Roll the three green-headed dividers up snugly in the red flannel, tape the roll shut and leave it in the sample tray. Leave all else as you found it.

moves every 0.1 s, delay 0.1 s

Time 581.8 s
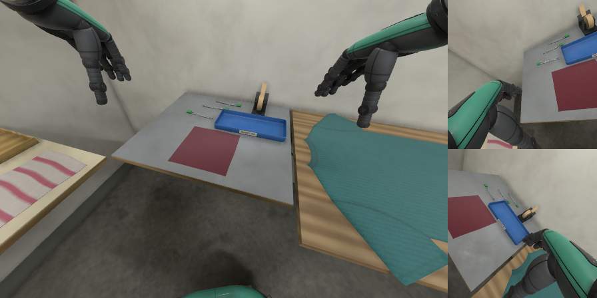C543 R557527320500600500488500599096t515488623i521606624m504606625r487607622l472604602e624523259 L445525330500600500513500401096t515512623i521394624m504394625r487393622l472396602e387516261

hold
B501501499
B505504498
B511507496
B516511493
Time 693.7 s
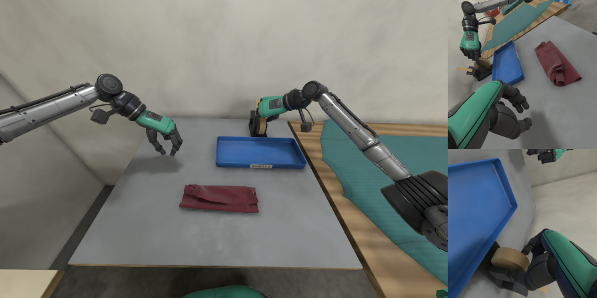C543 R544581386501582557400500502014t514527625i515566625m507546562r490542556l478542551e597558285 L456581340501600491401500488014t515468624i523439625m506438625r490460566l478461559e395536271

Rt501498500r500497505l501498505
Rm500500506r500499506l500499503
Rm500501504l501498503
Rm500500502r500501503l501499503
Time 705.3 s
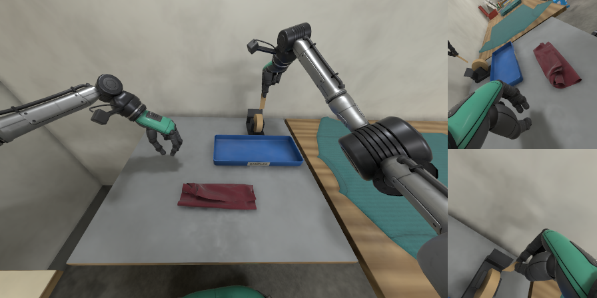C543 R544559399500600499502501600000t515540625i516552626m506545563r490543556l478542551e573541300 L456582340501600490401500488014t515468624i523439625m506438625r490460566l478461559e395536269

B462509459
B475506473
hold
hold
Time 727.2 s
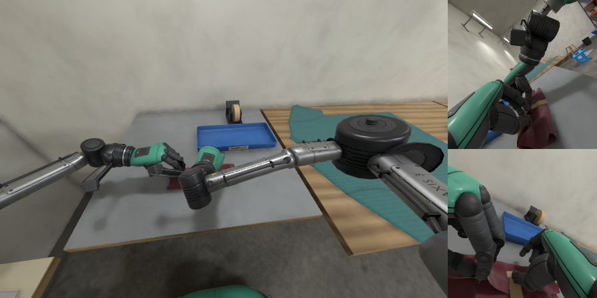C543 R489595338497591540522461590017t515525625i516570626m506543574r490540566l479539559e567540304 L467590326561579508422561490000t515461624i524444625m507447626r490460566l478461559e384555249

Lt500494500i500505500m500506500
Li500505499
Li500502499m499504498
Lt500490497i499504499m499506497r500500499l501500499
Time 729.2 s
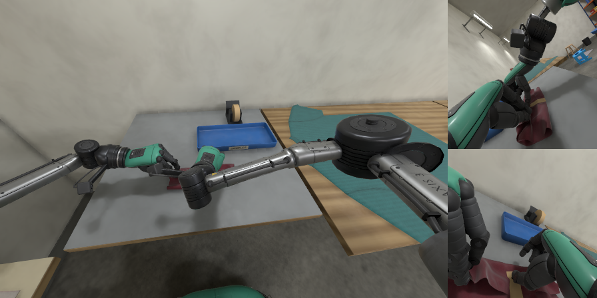C543 R489594338497591540522461590017t515525625i516570626m506543574r490540566l479539559e567540304 L463590325561579508422561490000t515457625i524451625m506451626r490458556l478459551e383554247

L500500500
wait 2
L498501498
L496502495
L495503494500500498500
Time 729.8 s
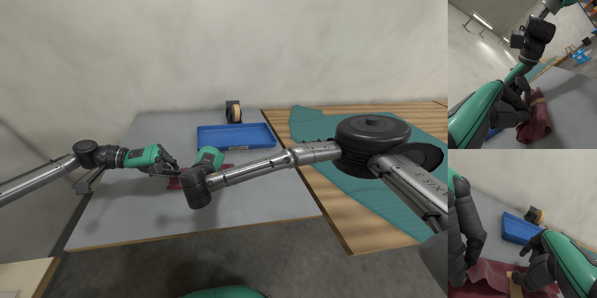C543 R489595338497591540522461590017t515524624i516570626m506543574r490540566l479539559e567540304 L463590324561579508422561490000t515457625i524451625m506451626r490457556l478459551e383554247

L495504495501500497500
L495505496501500495500
L496505497501500495500e502509494
L498503498500500496500
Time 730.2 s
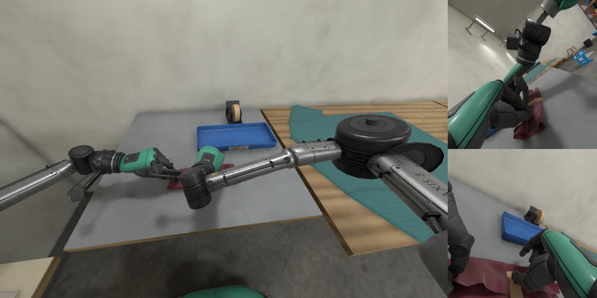C543 R489595338497591540522461590017t515524624i516570626m506543574r490540566l479539559e567540304 L460592322565576509425565491000t515457625i524451625m506451626r490457556l478459551e382556243

hold
hold
L499501500
L498502499e501504498
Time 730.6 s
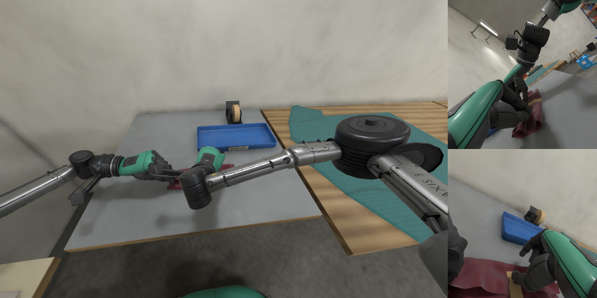C543 R489595338497591540522461589017t515524624i516570626m506543574r490540566l479539559e567540304 L460593322567574509426567491000t515457625i524451625m506451626r490457556l478459551e383557243

L497502499e502506497
L498502499e502505498
Le501503499
Rt500494500
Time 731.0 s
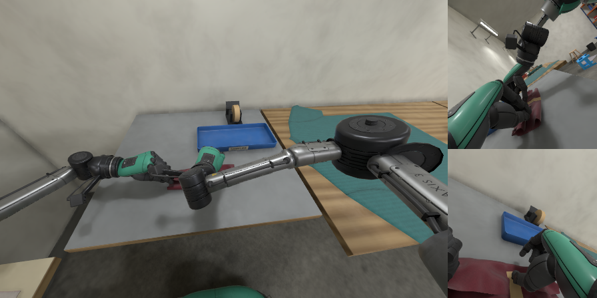C543 R489595338497591540522461589017t515524624i516570626m506543574r490540566l479539559e567540304 L459594321566574508426567491000t515457625i524451625m506451626r490457556l478459551e383559242

L500500500
hold
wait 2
L500501500
hold
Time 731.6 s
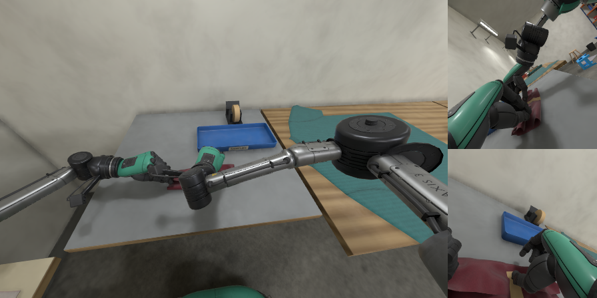C543 R489595338497591540522461589018t515524624i516570626m506543574r490540566l479539559e567540304 L459594321566574508426567491000t515457625i524451625m506451626r490457556l478459551e383559242

Rt499495502
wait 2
L500500500
Lt501487496i498506498m500506497r500500501l500500501
L499499500t500497498i500499499m500498498r500500503l501502502
Rt500494500 L498499500t500508499i500490501m500489499r500502508l501502505e501503498
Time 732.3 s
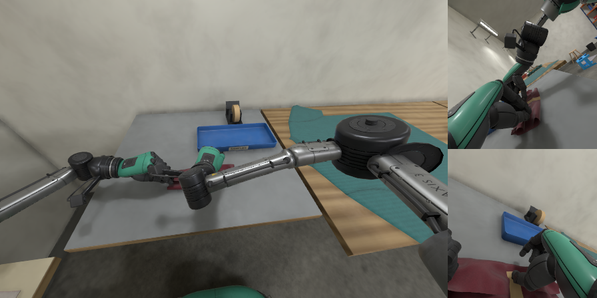C543 R489595338497591540522461590017t515525625i516570626m506543574r490540566l479539559e567540304 L459594321566574508426567491000t515457625i524451625m506451626r490457556l478459551e383559242

L496499500t499512499i500491499m500487499r500501506l501502507e501505497
L495499499t499512499i500490500m500488500r500501503e500503497
L493498499t500507500i500489500m500495500r500500502l500500503
L491497499t500502500i500495500r500500502
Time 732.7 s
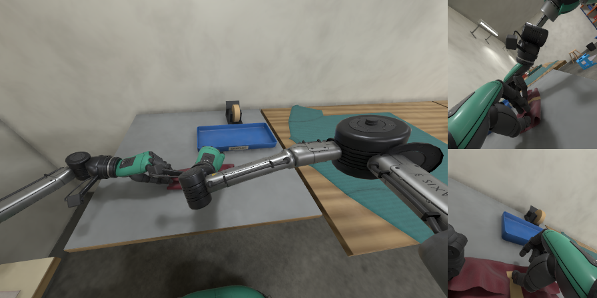C543 R489595338497591540522461590017t515525624i516570626m506543574r490540566l479539559e567540304 L458594321566574508426567491011t515467624i524443626m506439625r490459563l479461558e383560241

L489496499r500500502l500500501
L491496499
Lr500501501
L499499500
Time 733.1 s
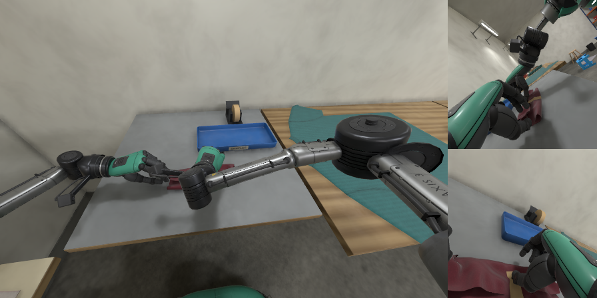C543 R489595338497591540522461590017t515524624i516570626m506543574r490540566l479539559e567540304 L454592320566574509426567491016t515469624i524438626m506437625r490459565l478461559e382559239

hold
hold
R500495500 L499495500498495501500t500506500i500494500m500494500
R501487499 L497490500495490503500t500510500i500490500m500491500
R504483499499498500500t500498501 L497487499494488504500
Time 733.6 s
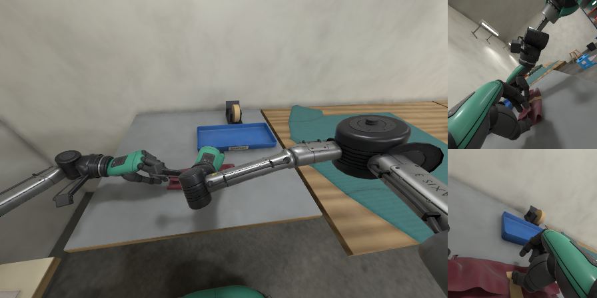C543 R489594338497592540522462590019t515522625i516570626m506543574r490540566l479539559e567540304 L453591320566575509426566488019t515470624i524437626m506436625r490460566l478461559e382558238

R508485498497496500500t500503500 L497487498494487503500
R515489497494494500500t500505500 L498488498494486503500
R521493495491491500500t500504499e535488491 L499490499493484504500
R525496494489489500500e542487487 L500492500494485504500
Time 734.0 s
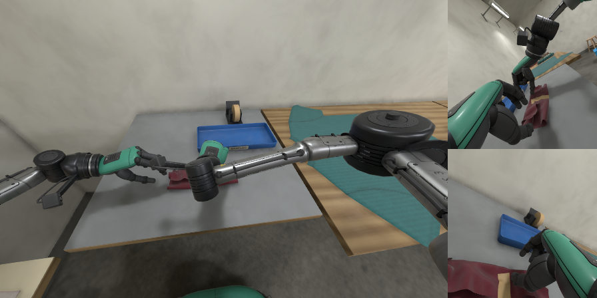C543 R493588336495594534516467593019t515523625i516570626m506543574r490540566l479539559e578535302 L452586320559580515427560466035t515479624i524428626m506428625r490460566l478461559e376549230

R527497494489488500500e544489483 L501495501495487504500
R528497494488488500500e544491479 L501497501495489503500
R527497494488488500500e541491477 L501497501495490503500
R527497494488488500500 L501498500495490503500
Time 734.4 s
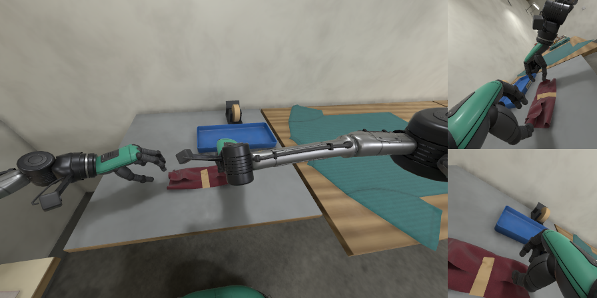C543 R503587334491598519502481598017t515524624i516570626m506543574r490540566l479539559e592532296 L452584321552583518432553450036t515479624i524428626m506428625r490460566l478461559e375544228

R525498494489489500500 L502498500495490503500
R516498496493493500500 L502498501495489503500
L503499501495488503500
L502499501494488503500
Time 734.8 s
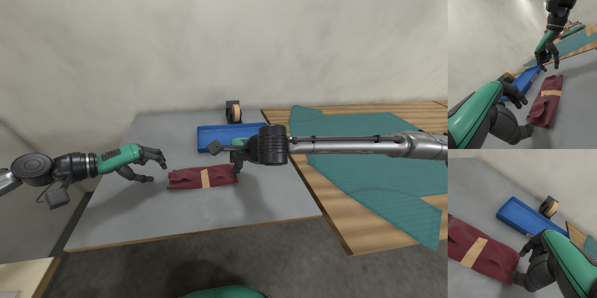C543 R512587331489599503487495599017t515524624i516570626m506543574r490540566l479539559e604529287 L452584321545587519438546436036t515479624i524428626m506428625r490460566l478461559e374540226

L502499502494488503500
L503499502494488504500
L504499501495488504500
L503499501495488503500
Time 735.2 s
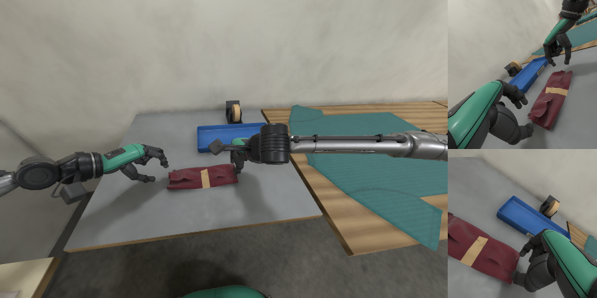C543 R512587330489599503487496599017t515524624i516570626m506543574r490540566l479539559e605529287 L453584322537591519450537422036t515479624i524428626m506428625r490460566l478461559e374538227

L502499501495488503500
L502499501495489503500
L503499502495489503500
L504499502495488503500
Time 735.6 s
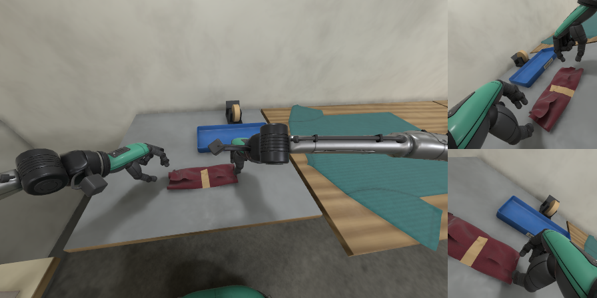C543 R512587331489599503487496599017t515524624i516570626m506543574r490540566l479539559e605529287 L454584322530594518462529412036t515479624i524428626m506428625r490460566l478461559e374540230

L506500502494486504500
L506501501493486504500
L506500502493486504500
L507500502494486504500e507508522
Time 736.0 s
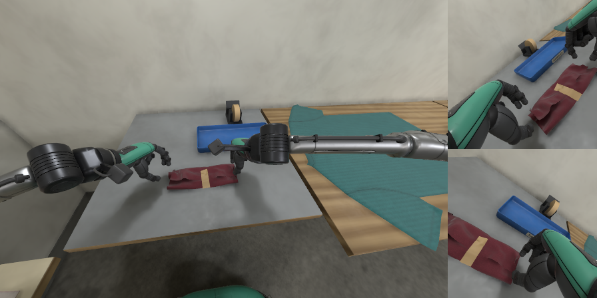C543 R512587331489599503487496599017t515524624i516570626m506543574r490540566l479539559e605529287 L456584323522596515479519404036t515479624i524428626m506428625r490460566l478461559e377544237

L507500501495487504500
L507500501495488504500
L507501501494488504500
L508501501494488504500
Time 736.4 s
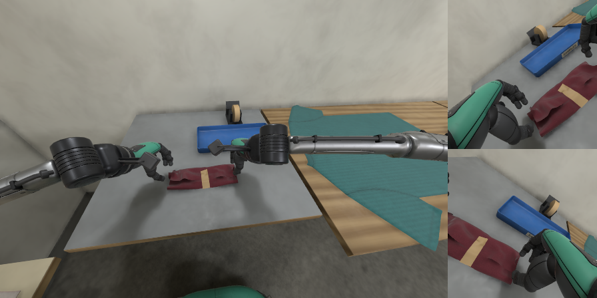C543 R512587331489599503487496599017t515524624i516570626m506543574r490540566l479539559e605530287 L458584323515598510497511401036t515479624i524428626m506428625r490460566l478461559e381548247

L507501501495488503500
L504501500496492502500
hold
hold
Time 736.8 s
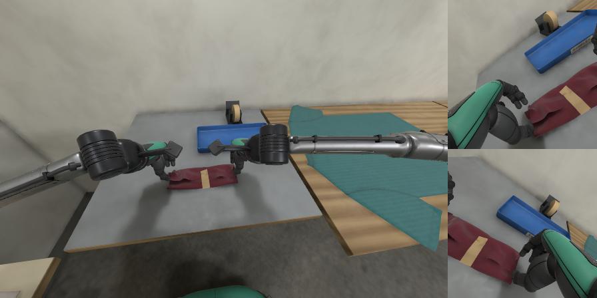C543 R512587331489599503487496599017t515524624i516570626m506543574r490540566l479539559e604529287 L460585324510599506510505401036t515479624i524428626m506428625r490460566l478461559e384550253

hold
Rt500496501i500505501m500500504 L501500500
Rt500485502i502517502m499504521
Rt500473501i505527501m498525543
